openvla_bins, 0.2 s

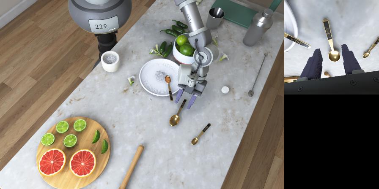R 171 32 875, -23 77 60, 87 44 -22, 43. Camera 839, 1 -47 -88

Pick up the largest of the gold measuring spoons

128 134 139 128 128 128 86
